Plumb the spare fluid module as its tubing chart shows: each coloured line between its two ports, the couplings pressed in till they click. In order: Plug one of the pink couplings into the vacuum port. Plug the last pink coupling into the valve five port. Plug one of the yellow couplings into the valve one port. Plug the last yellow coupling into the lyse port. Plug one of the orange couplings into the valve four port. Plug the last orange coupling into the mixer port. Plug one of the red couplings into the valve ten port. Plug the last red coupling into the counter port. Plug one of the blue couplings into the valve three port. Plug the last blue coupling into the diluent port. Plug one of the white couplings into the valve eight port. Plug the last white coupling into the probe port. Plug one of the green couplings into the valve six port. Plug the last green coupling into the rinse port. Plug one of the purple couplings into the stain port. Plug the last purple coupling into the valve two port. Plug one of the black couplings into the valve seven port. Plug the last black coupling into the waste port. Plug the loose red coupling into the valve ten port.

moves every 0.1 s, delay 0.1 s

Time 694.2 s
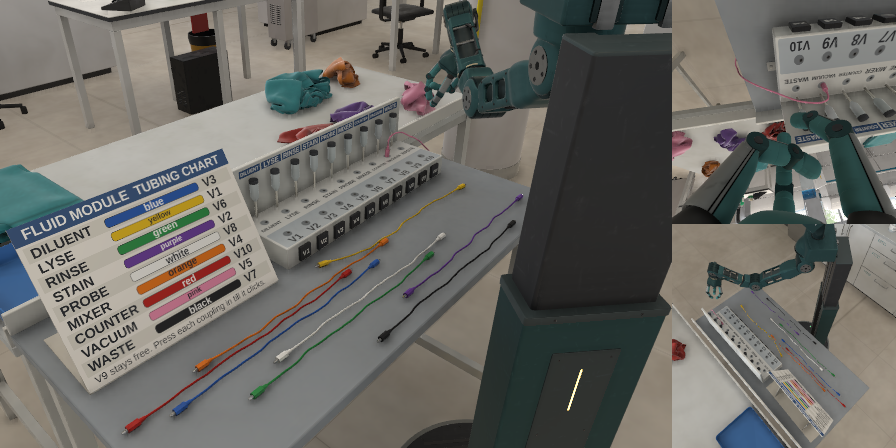C533 R571636617465592517409470473026t500530607i515509653m485509652e583609544

R505503496501496481500
R505503495501496481500
R505504495502497480500
R505504495502497480500
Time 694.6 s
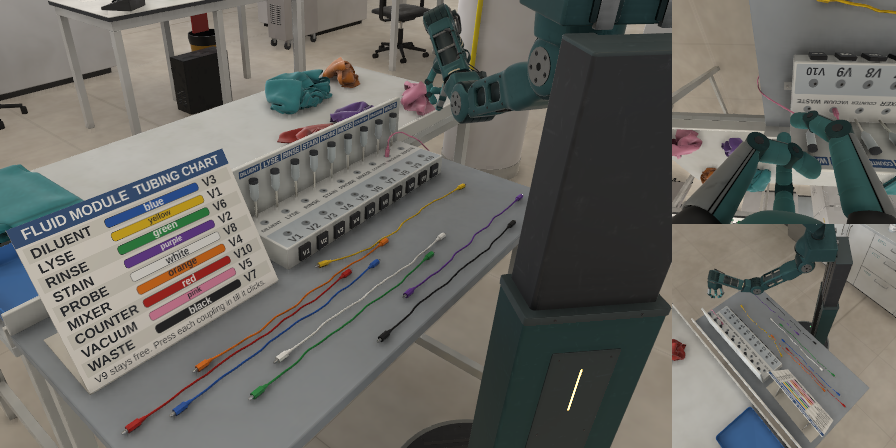C533 R574638615490598517406496467026t500529607i515509653m485509652e577611542

R504504494502496481500
R505504494501496481500
R505505493501496481500
R505505494502496481500
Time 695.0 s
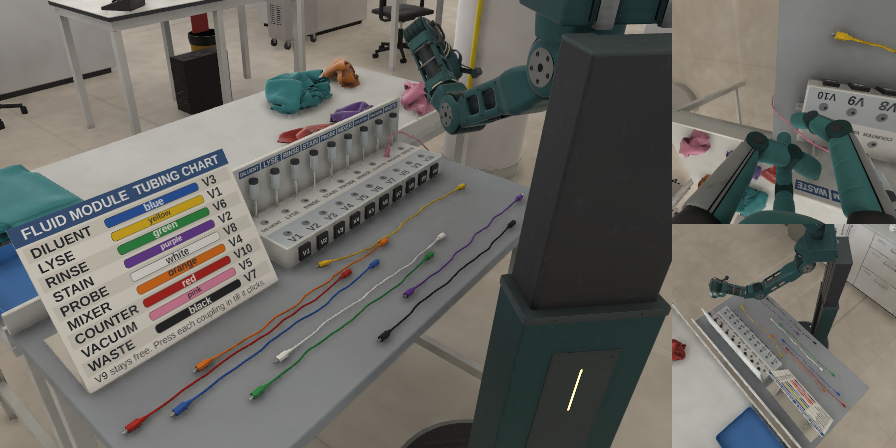C533 R577639612517597520411523462026t500530607i515509653m485509652e571615537

R504505494502496482500
R504504495501497485500
R503502496501498489500
hold
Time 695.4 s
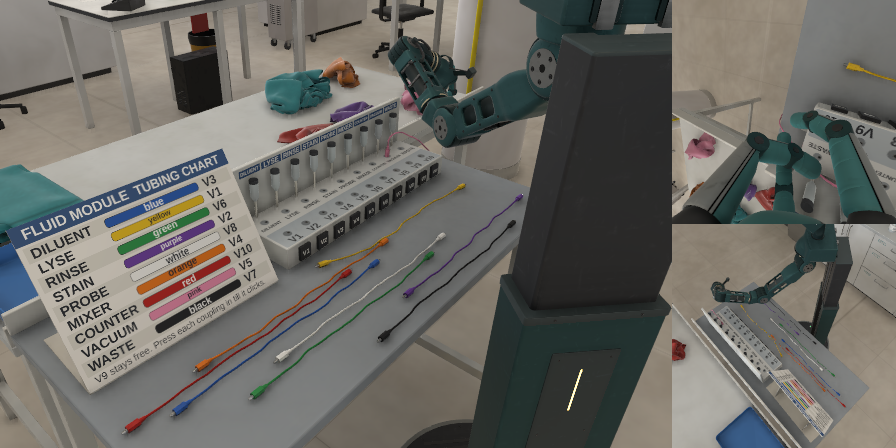C533 R579641610539589523422546458026t500530607i515509653m485509652e567620532

R501501499500500498500
R501500500
hold
B501500500
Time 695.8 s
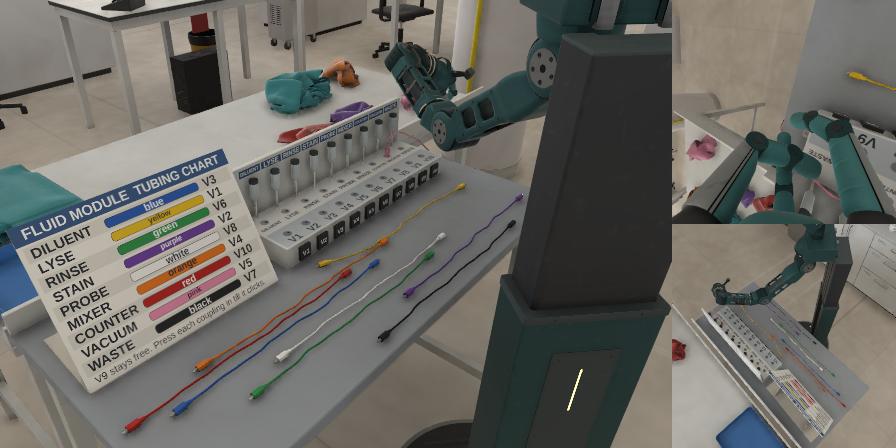C533 R580641610544587524424550458026t500530607i515509653m485509652e567621531

B510500500
B525500500
B540500500
B548500500
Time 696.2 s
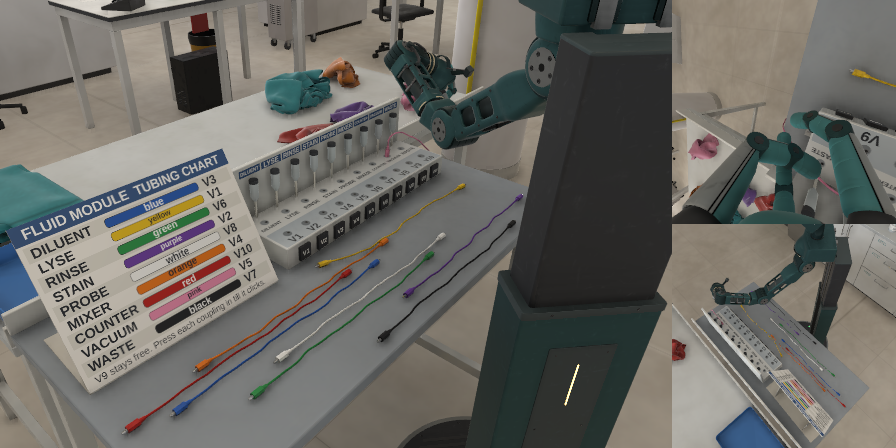C533 R580640613544586525424550458026t500530607i515509653m485509652e566621536

B549500500
B541500500
B527500500
hold
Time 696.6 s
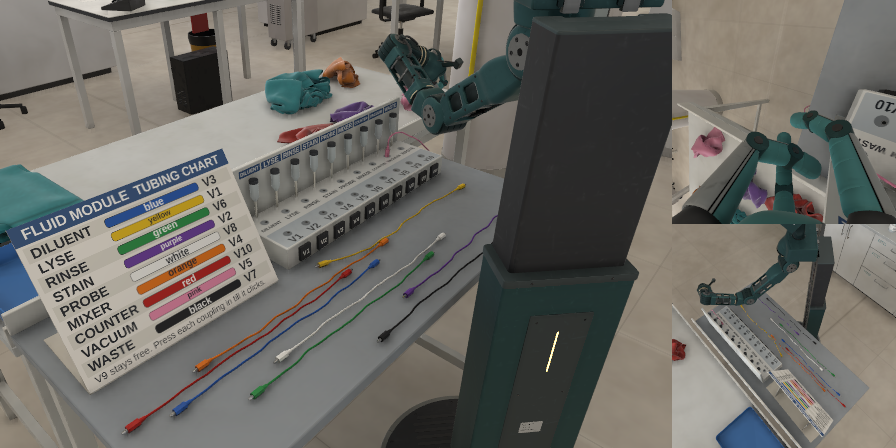C533 R578642635544587523424550457026t500530607i515509653m485509652e564621555

hold
hold
hold
hold
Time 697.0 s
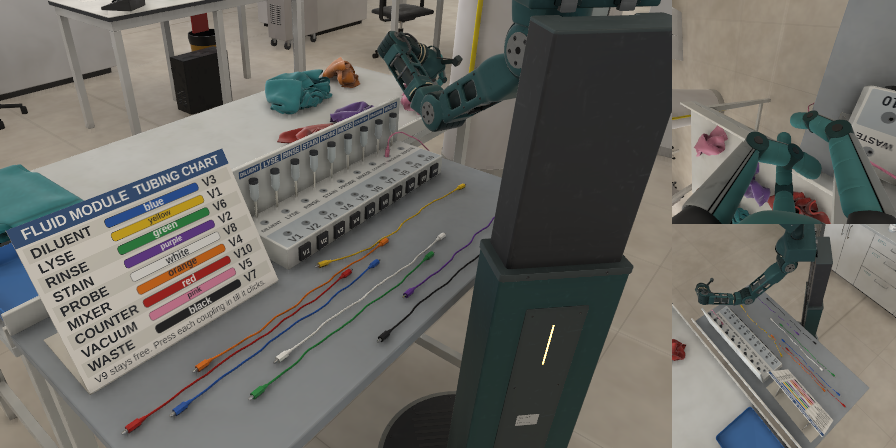C533 R578641635544587524424550458026t500530607i515509653m485509652e564621557

hold
hold
hold
R500504500498500505500
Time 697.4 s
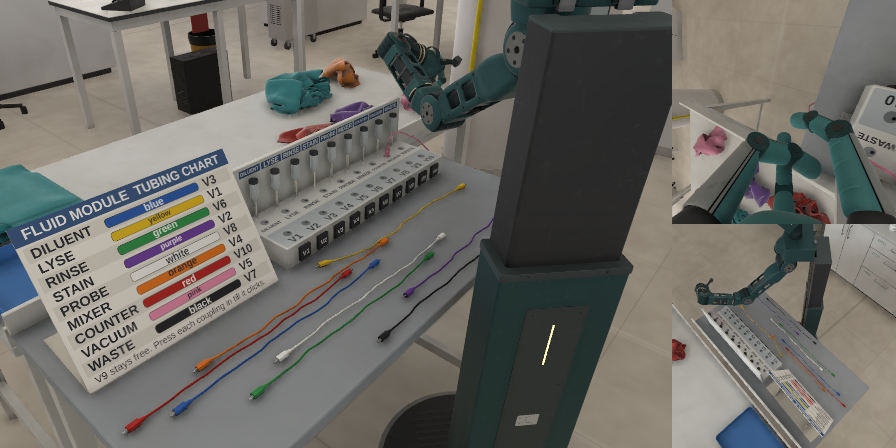C533 R578642636544587524424550458026t500529607i515509653m485509652e564621557

R501510503496499511500
R502516505495499515500
R501518505494498517500
R501518503493498517500
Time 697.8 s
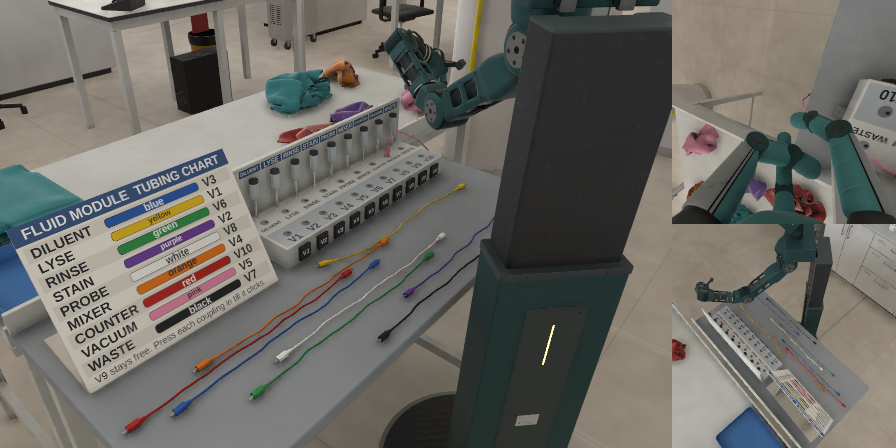C533 R577645637532593520419538455026t500530607i515509653m485509652e567621559

R501517502493498517500
R501518502494498517500
R501518503494498517500
R501519502494498518500
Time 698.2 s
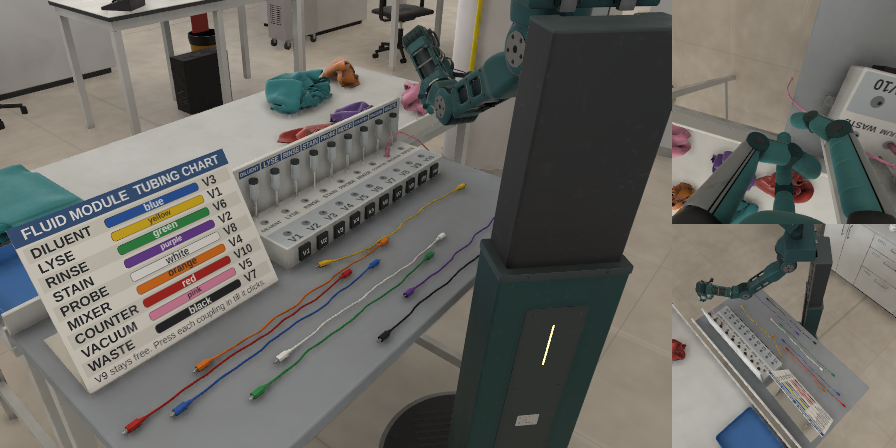C533 R577653638507599511414512450026t500530607i515509653m485509652e574619562

R501518502494499518500
R502518501494499517500
R502517500494498517500
R501519499494498517500
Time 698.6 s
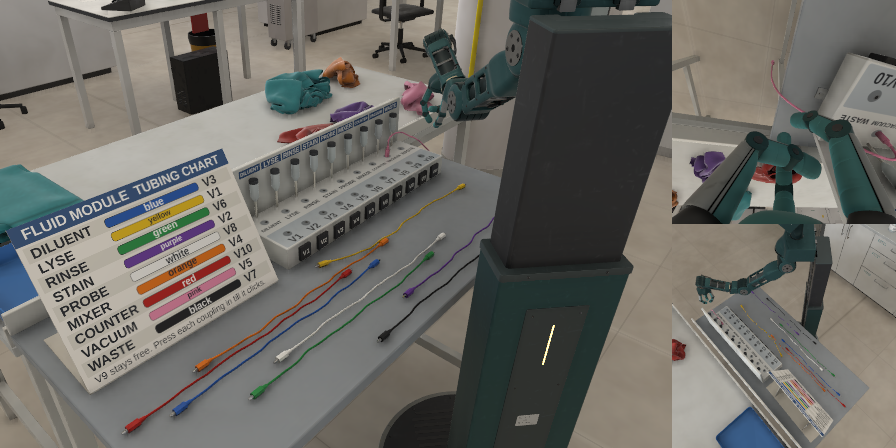C533 R577661638482598502416486448026t500530607i515509653m485509652e581618565

R501519499495499516500
R501520499496499514500
R500521499497499510500
R499519499498500506500
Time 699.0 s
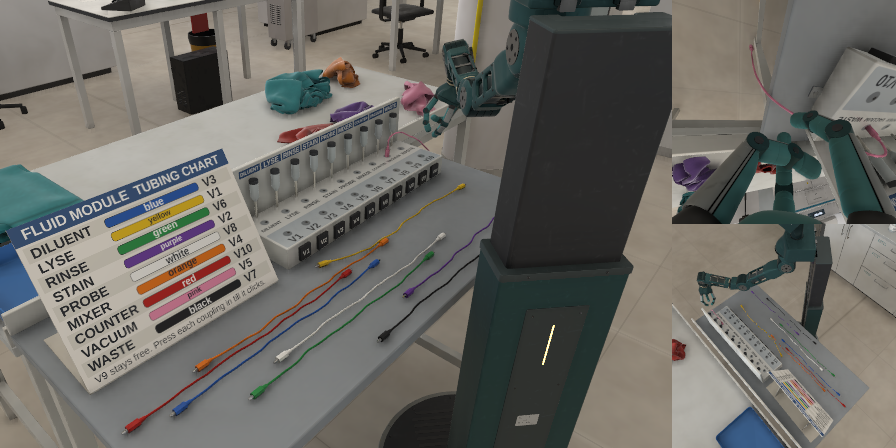C533 R576669638460591494423463449026t500530607i515509653m485509652e589616566

R500516499499500503500
R500509499
hold
hold
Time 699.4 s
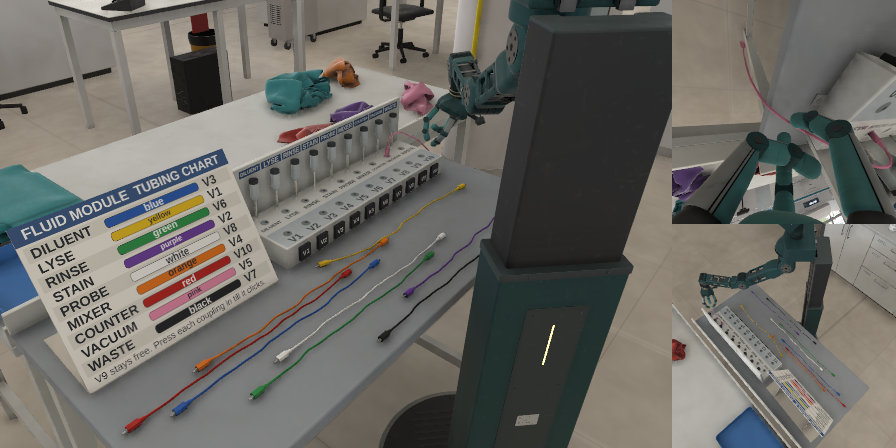C533 R576676637454589492426457449026t500530607i515509653m485509652e590616567

hold
R497507500
R494513501500500501500
R492515500
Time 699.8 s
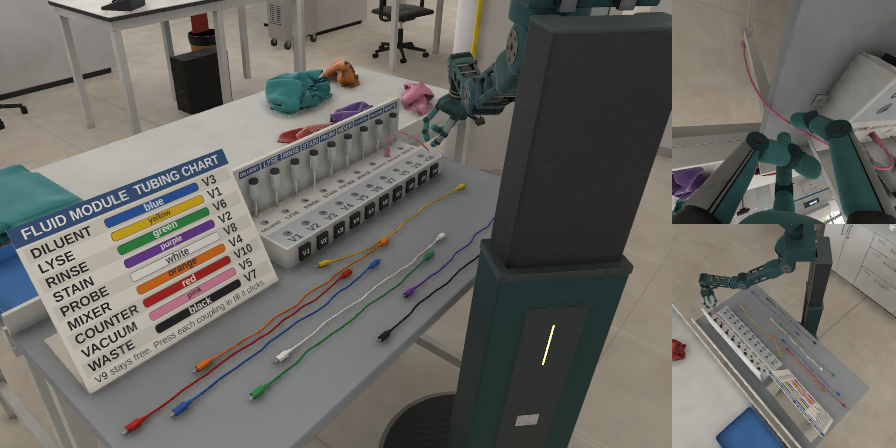C533 R576677637455589492425457449026t500530607i515509653m485509652e590616567

R493512499
R494510499
R496509499
R497507500
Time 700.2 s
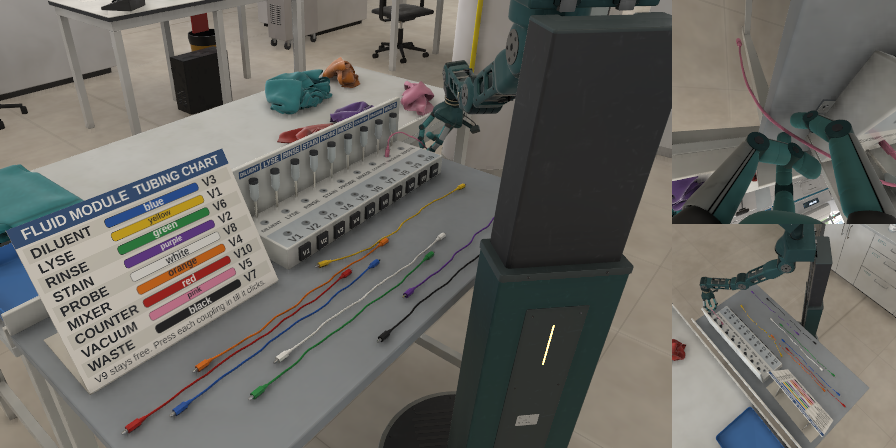C533 R573682637454588492426456449026t500529607i515509653m485509652e589615567

R498505500
hold
hold
hold
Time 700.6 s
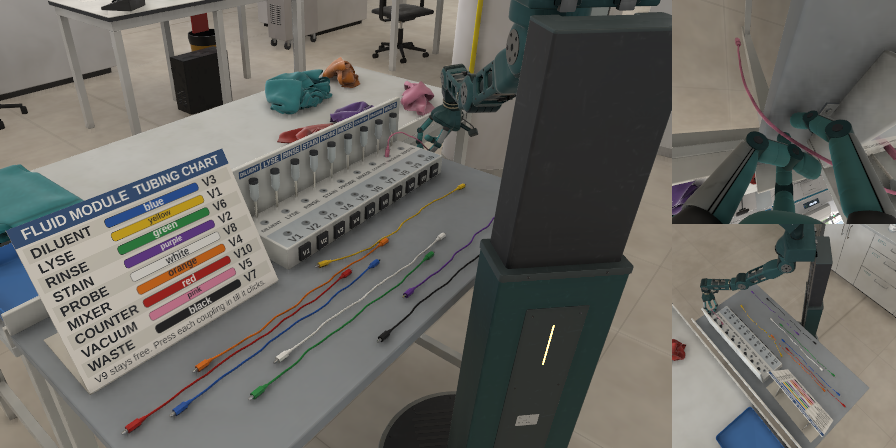C533 R572684637454588492426456449026t500530607i515509652m485509652e588615568

Rm510494499
Ri489494498m516491493
Ri483490492m516491492
hold
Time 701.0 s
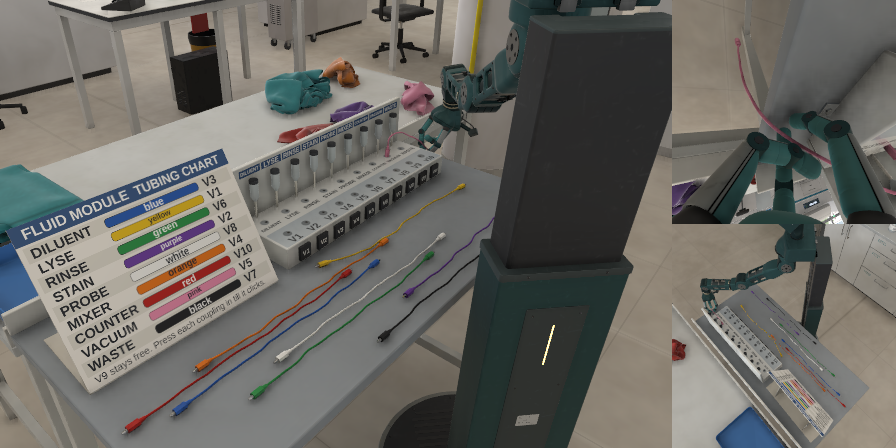C533 R572684637454588492426456449015t500530607i511507652m495503649e588615568

hold
Ri490494493m505497496
Rt500500499
Rt500500498
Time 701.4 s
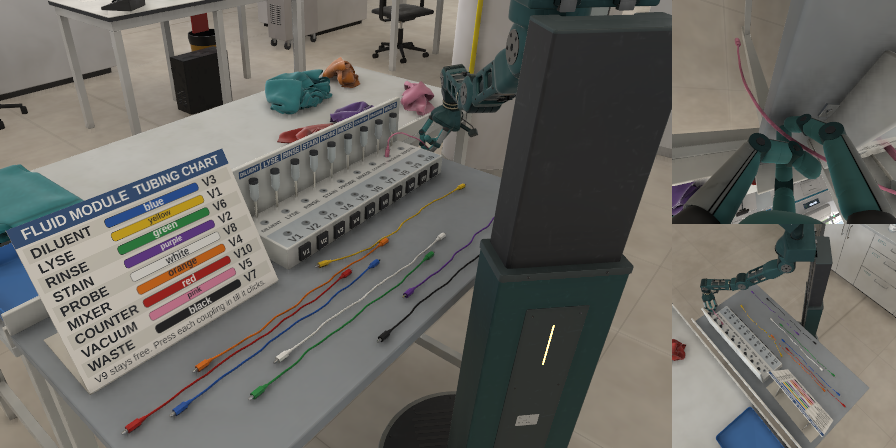C533 R572684637454588492426456449011t500529607i508505650m497502648e588615568

hold
hold
Rt500500501
hold
